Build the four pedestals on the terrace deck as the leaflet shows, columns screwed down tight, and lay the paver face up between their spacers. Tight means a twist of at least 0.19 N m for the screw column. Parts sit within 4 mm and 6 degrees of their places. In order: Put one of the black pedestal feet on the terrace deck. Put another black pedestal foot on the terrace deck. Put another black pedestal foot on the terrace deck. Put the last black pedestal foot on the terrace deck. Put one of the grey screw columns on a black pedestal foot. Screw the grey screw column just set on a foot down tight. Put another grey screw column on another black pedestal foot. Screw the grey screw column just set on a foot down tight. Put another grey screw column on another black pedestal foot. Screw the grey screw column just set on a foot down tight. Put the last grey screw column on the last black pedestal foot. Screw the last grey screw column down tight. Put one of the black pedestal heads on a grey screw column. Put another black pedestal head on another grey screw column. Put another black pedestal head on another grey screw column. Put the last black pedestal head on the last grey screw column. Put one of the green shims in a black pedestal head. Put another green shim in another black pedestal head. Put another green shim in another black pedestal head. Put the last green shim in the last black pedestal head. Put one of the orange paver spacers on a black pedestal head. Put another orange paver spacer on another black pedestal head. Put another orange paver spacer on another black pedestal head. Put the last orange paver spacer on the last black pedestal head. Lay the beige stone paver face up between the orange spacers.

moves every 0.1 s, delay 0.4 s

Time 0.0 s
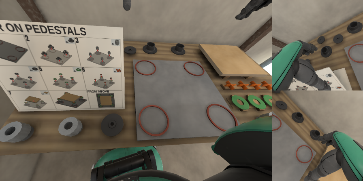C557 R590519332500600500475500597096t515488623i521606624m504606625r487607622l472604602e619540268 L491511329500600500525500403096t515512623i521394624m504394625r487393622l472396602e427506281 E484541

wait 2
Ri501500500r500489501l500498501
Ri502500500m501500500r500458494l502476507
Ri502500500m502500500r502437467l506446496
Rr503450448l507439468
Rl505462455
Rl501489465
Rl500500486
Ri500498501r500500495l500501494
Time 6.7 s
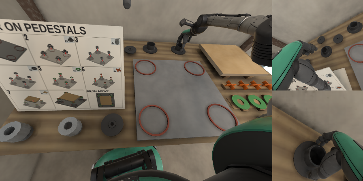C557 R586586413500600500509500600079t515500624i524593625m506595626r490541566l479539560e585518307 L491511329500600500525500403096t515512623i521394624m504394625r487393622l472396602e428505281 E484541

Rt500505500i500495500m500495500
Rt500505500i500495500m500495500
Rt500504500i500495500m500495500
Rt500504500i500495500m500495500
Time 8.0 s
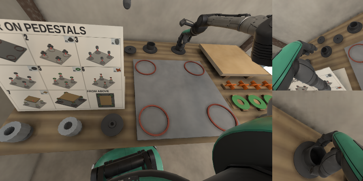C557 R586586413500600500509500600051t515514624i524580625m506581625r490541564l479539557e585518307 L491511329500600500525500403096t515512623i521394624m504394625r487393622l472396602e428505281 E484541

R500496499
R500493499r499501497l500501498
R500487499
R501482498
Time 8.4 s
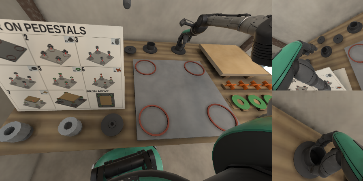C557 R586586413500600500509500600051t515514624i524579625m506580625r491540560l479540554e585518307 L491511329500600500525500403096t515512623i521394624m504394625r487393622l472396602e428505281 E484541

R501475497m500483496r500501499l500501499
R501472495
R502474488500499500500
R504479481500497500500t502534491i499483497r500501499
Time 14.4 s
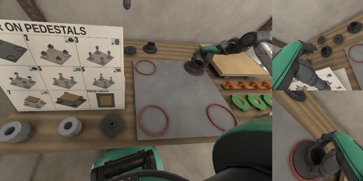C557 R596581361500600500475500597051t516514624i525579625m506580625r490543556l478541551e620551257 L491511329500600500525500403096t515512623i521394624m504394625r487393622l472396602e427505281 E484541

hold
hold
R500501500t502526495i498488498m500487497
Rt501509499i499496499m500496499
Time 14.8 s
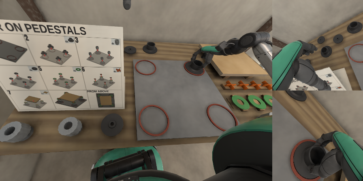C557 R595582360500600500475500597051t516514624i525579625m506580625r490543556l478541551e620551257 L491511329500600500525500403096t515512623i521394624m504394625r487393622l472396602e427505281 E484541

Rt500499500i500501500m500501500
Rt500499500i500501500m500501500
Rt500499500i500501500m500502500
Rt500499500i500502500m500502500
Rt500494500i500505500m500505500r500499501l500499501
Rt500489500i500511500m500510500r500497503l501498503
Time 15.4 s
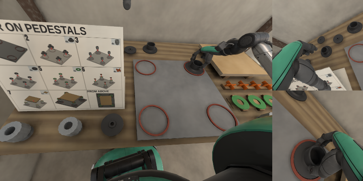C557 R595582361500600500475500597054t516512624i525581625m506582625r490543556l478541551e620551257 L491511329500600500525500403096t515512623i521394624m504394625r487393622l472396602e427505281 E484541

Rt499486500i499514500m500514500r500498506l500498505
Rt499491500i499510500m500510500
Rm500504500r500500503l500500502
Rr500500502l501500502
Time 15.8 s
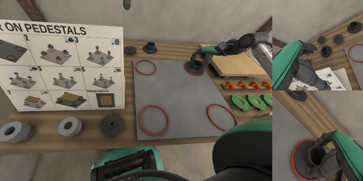C557 R595582360500600500475500597062t516508624i525584625m506586625r490542557l478541552e620552257 L491511329500600500525500403096t515512623i521394624m504394625r487393622l472396602e427505281 E484541

Rr500500502
Rr500500502
Rt500501500r500500502l500500502
Rr500500502
Rl500500502
R500499500
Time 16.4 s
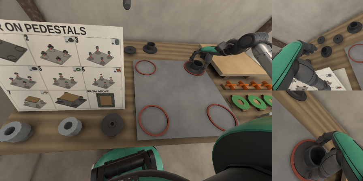C557 R595582361500600500475500597085t515497624i524597625m507597626r490540563l479539557e620552257 L491511329500600500525500403096t515512623i521394624m504394625r487393622l472396602e427505281 E484541

R500497500
R500493499
R500487499
R500481499
R499475501
R497472502
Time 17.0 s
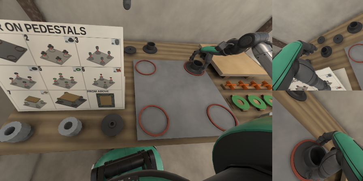C557 R595582361500600500475500597084t515498624i524597625m507597626r490540566l479539560e620551257 L491511329500600500525500403096t515512623i521394624m504394625r487393622l472396602e427505281 E484541

R491474506
R484481511
R477488517
R472494521
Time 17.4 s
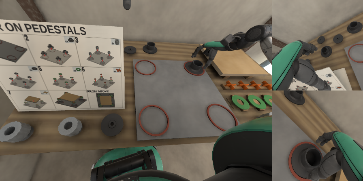C557 R595574360500600500475500597084t515498624i524597625m507597626r490540566l479539560e620549259 L491511329500600500525500403096t515512623i521394624m504394625r487393622l472396602e427505281 E484541

R471497524
R471498525
R469499525
R467500524
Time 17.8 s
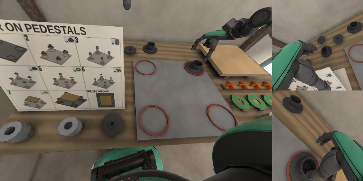C557 R589566365500600500475500597084t515498624i524597625m507597626r490540566l479539560e622537264 L491511329500600500525500403096t515512623i521394624m504394625r487393622l472396602e427505281 E484541

R468500524
R468501523
R468500523
R468500524
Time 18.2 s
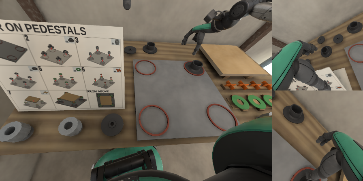C557 R577565376500600499475501597084t515498624i524597625m507597626r490540566l479539560e615506275 L491511329500600500525500403096t515512623i521394624m504394625r487393622l472396602e428505281 E484541

R469499525
R469499524
R469498523
R469498523
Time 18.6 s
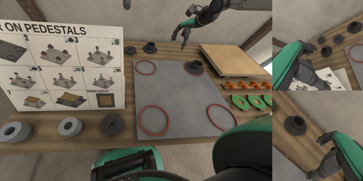C557 R563565386500600499475501597084t515498624i524597625m507597626r490540566l479539560e603498287 L491511329500600500525500403096t515512623i521394624m504394625r487393622l472396602e427505281 E484541

R469499523
R469502523e471514520
R474508520
R481514516
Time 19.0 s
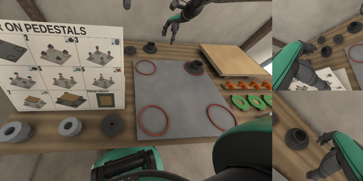C557 R550564396500600499475500597084t515498624i524597625m507597626r490540566l479539560e590498297 L491511329500600500525500403096t515512623i521394624m504394625r487393622l472396602e427505281 E484541

R486516511
R490515507
R494511505e494512505
R496507503
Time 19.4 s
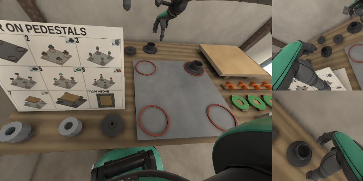C557 R537566406500600499475501597084t515498624i524597625m507597626r490540566l479539560e577503306 L491511329500600500525500403096t515512623i521394624m504394625r487393622l472396602e427506281 E484541

R499502501
R499502500
hold
hold
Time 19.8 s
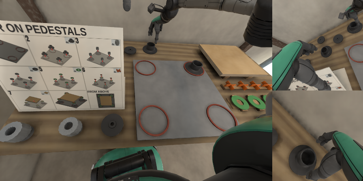C556 R532573410500600500475500597084t515498624i524597625m507597626r490540566l479539560e571509310 L491512329500600500525500403096t515512623i521394624m504394625r487393622l472396602e427506281 E484541

hold
hold
R501499499
R501499499
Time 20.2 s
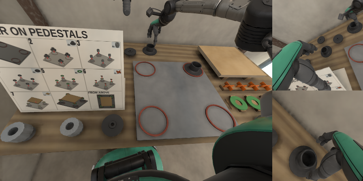C556 R532575411500600500475500597084t515498624i524597625m507597626r490540566l479539560e570511311 L491513330500600500525500403096t515512623i521394624m504394625r487393622l472396602e427507281 E484541

hold
hold
R500501500
R500504500
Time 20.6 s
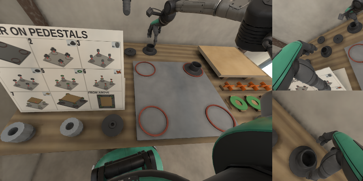C556 R532575411500600500475500597084t515498624i524597625m507597626r490540566l479539560e571511311 L491513330500600500525500403096t515512623i521394624m504394625r487393622l472396602e427507281 E484541

R500508500
R500512500
R500517500e500511502
R500520500
R501519500
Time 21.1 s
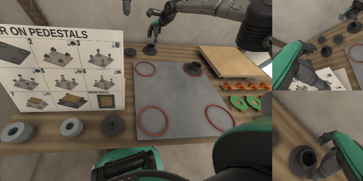C556 R532575411500600500475500597084t515498624i524597625m507597626r490540566l479539560e571511311 L491513330500600500525500403096t515512623i521394624m504394625r487393622l472396602e427507281 E484541

R500516500
R500510500
R500505500
R500502500e502504501
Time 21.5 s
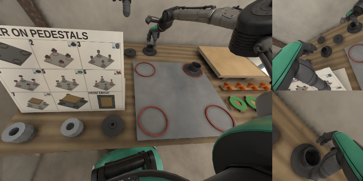C556 R532583411500600500475500597084t515498624i524597625m507597626r490540566l479539560e570516312 L491514330500600500525500403096t515512623i521394624m504394625r487393622l472396602e427507281 E484541

hold
hold
R500497500
hold
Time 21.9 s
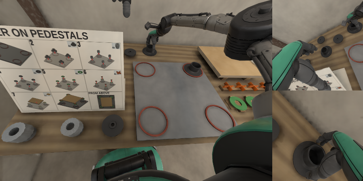C556 R532588411500600500475500597084t515498624i524597625m507597626r490540566l479539560e570518312 L491514330500600500525500403096t515512623i521394624m504394625r487393622l472396602e427507281 E484541

Rt500503500i500497500m500498500
Rt500506500i500494500m500495500
hold
Rt500505500i500494500m500495500
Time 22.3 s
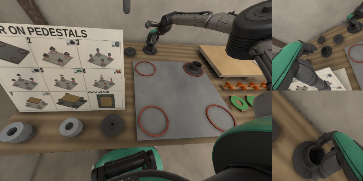C556 R532587411500600500475500597084t515498624i524597625m507597626r490540566l479539560e571518312 L491513329500600500525500403096t515512623i521394624m504394625r487393622l472396602e427506281 E484541

Rt500505500i500494500m500495500
Rt500505500i500494500m500495500
Rt500505500i500494500m500495500
Rt500505500i500495500m500495500
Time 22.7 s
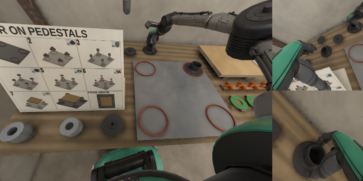C556 R532587411500600500475500597075t515503624i524591625m506593626r490540566l479539560e571518312 L491513329500600500525500403096t515512623i521394624m504394625r487393622l472396602e427506281 E484541

Rt500505500i500495500m500495500
Rt500505500i500495500m500495500
Rt500499500i500500501m500495500
Rm500495500
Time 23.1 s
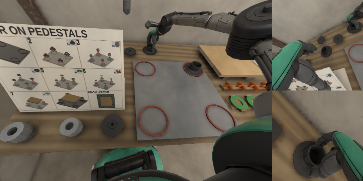C556 R532587411500600500475500597062t515508624i524584625m506587626r490540566l479539560e571518312 L491513329500600500525500403096t515512623i521394624m504394625r487393622l472396602e427506281 E484541

Rt500506500i500497500m500498499
Rt501521498i499490499m500493498r500500498l500500498
Rt502533494i499485497m500488496r500500497
Rt503534492i498483497m499484496l501500497
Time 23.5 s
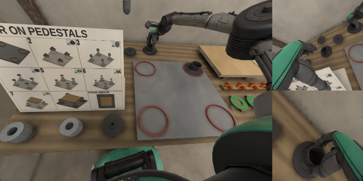C556 R532587411500600500475500597056t515511624i524581626m506581626r490540566l479539560e571518312 L491513329500600500525500403096t515512623i521394624m504394625r487393622l472396602e427506281 E484541

R500497500t503534492i498482497m499483496r500500497
R500493500i498482497r500500497l501501497
R500487499m500483496
R501482498r500500497l500500498
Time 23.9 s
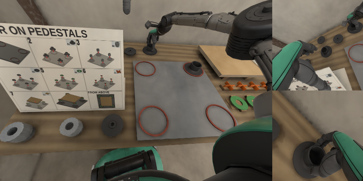C556 R532587411500600500475500597052t515513624i524580626m506580625r490540564l479539558e571518312 L491513329500600500525500403096t515512623i521394624m504394625r487393622l472396602e427506281 E484541

R501478496l500500498
R501475494500499500500r500501497l500500498
R499478487500498500500
R496483478500497500500t502534492l500501498
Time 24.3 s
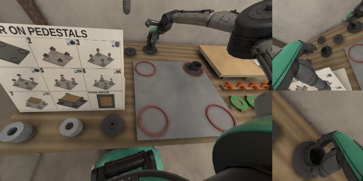C556 R532585411500600500475500597051t515513625i524580626m506580625r490540561l479540555e571517312 L491513329500600500525500403096t515512623i521394624m504394625r487393622l472396602e427506281 E484541

R493490469500495500500
R492496465499494500500r499501499
R491500463499494500500
R491501463499495500500r500501499l500501499
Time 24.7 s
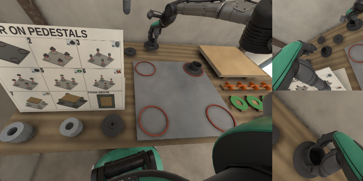C556 R532575408500600500473499596051t515513625i524580626m506580625r490541558l479540553e575511309 L491513329500600500525500403096t515512623i521394624m504394625r487393622l472396602e427506281 E484541

R491500461499495500500
R490499461500494500500
R490499462500494500500
R491500463499494500500
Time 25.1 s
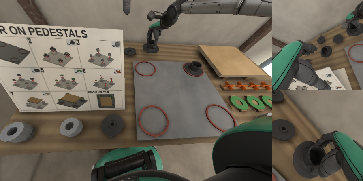C556 R529573394500600500466499594051t515513625i524580626m506580625r490542557l479541551e584504303 L491513329500600500525500403096t515512623i521394624m504394625r487393622l472396602e427506281 E484541

R492500463499494500500
R492500464499495500500
R492503468499496500500
R494507474499496500500
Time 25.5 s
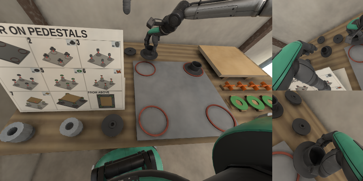C556 R525573378500600501459499591051t515513625i524579626m506580625r490542556l478542551e592500297 L491513329500600500525500403096t515512623i521394624m504394625r487393622l472396602e427506281 E484541

R496511482e506506498
R498513489
R499511494t501534491r499501500
R499506497
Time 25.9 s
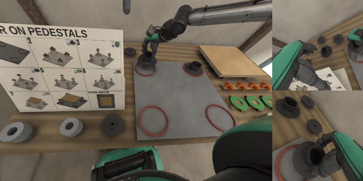C556 R521574363500600501452499588051t515513625i524579626m506580625r490542556l478542551e598500292 L491513329500600500525500403096t515512623i521394624m504394625r487393622l472396602e427506281 E484541

R499502499
hold
hold
hold
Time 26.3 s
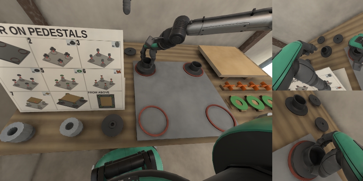C556 R520579357500600500450500587051t515513625i524579626m506580625r490542556l478542551e599502292 L491513330500600500525500403096t515512623i521394624m504394625r487393622l472396602e427506281 E484541

hold
hold
hold
R500500500
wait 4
R499500501
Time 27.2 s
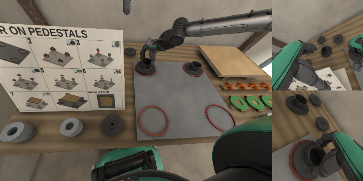C556 R520580357500600500450500587051t514514624i524579626m506580625r490543556l478542551e599502292 L491513330500600500525500403096t515512623i521394624m504394625r487393622l472396602e427506281 E484541

R499503501
R499505501
R500505500
R500505499
R500504498
hold
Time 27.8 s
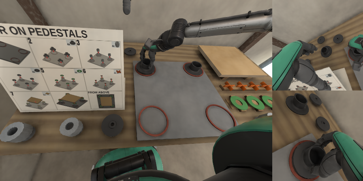C556 R519581358500600500450500587051t514514624i524579626m506580625r490543556l478542551e599502293 L491513330500600500525500403096t515512623i521394624m504394625r487393622l472396602e427506281 E484541

hold
hold
R500500500
R500501500t504534492
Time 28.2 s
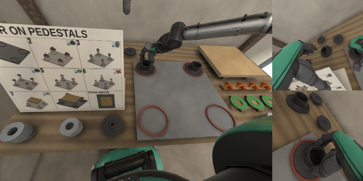C556 R519583358499600500450500587051t514514624i524579626m506580625r490543556l478542551e598502293 L491513330500600500525500403096t515512623i521394624m504394625r487393622l472396602e427506281 E484541

hold
hold
R500503500
R500504500
R501505500
R501506500
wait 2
R501505500
R501503500
R501502500
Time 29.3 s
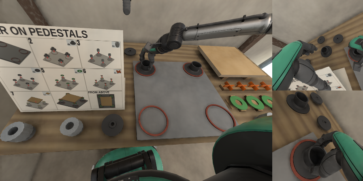C556 R519583358499600500450500587051t514513624i524579625m506580625r490543556l478542551e598503294 L491513330500600500525500403096t515512623i521394624m504394625r487393622l472396602e427507282 E484541

R500500500
R500499500
R500498500
hold
R500498500
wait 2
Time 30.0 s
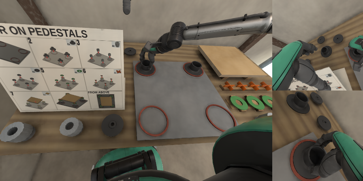C556 R519583358500600500450500587051t514513624i524579626m506580625r490543556l478542551e598502293 L491513330500600500525500403096t515512623i521394624m504394625r487393622l472396602e427506281 E484541

hold
R500500500
R500501500
R500502499
hold
R499501499
hold
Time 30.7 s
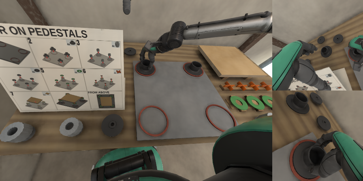C556 R519583358499600500450500587051t515513624i524579626m506580625r490543556l478542551e598502293 L491513330500600500525500403096t515512623i521394624m504394625r487393622l472396602e427506281 E484541

hold
hold
Rt501518497i499491499m500491498
Rt500501500i500500501m500499500
Rt500499500i500501500m500501500
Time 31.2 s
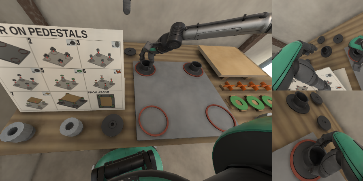C556 R519583358500600500450500587053t515512624i524580626m506580625r490543556l478542551e598502294 L491513330500600500525500403096t515512623i521394624m504394625r487393622l472396602e427506281 E484541

Rt500499500i500501500m500502500
Rt500499500i500502499m500502500
Rt500498500i500503500m500502500
Rt501491500i500508500m500508500r500499502l500499503
Rt501488500i500512500m500513500r500498506
Rt500488500i500512500m500513500r500499505l501498506
Rt500494500i500507500m500507500l500499503
Rr500500502
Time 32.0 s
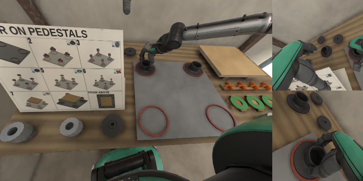C556 R519583358500600500450500587057t514510624i524583625m506583625r490543556l478542551e598502294 L491513330500600500525500403096t515512623i521394624m504394625r487393622l472396602e427506281 E484541

Rr500500502l500500502
hold
Rr500500502
Rr500500502l501500502
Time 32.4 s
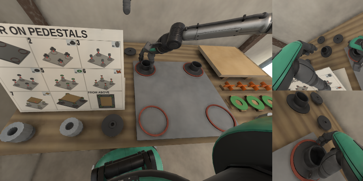C556 R519583358500600500450500587085t515497624i524597626m506597625r490541562l478540556e598502294 L491513330500600500525500403096t515512623i521394624m504394625r487393622l472396602e427506281 E484541

hold
Rr500499501
R500498500
R500496500r500499501
R500491499
R500485499
R501478500
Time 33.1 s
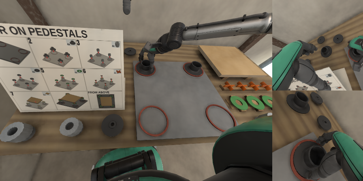C556 R519583358500600500450500587085t515497624i524597626m506597625r490541565l479540559e598502294 L491513330500600500525500403096t515512623i521394624m504394625r487393622l472396602e427506281 E484541

R502473499
R507471497500501499500
R515472494500502499500
R523475491500502500500
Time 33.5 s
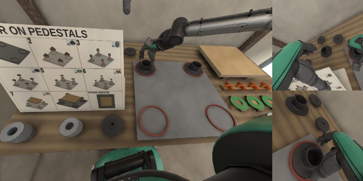C556 R519579358499600500450500587084t515497624i524596626m506597625r490540566l479540559e598501293 L491513330500600500525500403096t515512623i521394624m504394625r487393622l472396602e427506281 E484541

R530478488500503500500
R532481487500503500500
R531484487499503500500
R526487489499503500500
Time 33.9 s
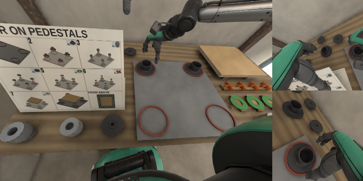C556 R524567356500600500452500588084t515497625i524597626m506597625r490540566l479540559e603499288 L491513330500600500525500403096t515512623i521394624m504394625r487393622l472396602e427506281 E484541

R521490492
R515493495499502499500
R510495496
R505497497
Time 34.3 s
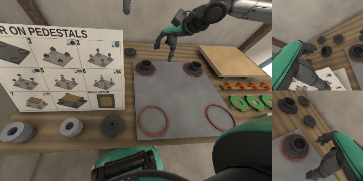C556 R537559351499600500456499590084t515497625i524596626m506597625r490540566l479540559e614507277 L491513330500600500525500403096t515512623i521394624m504394625r487393622l472396602e427506281 E484541

hold
R500499500
hold
hold
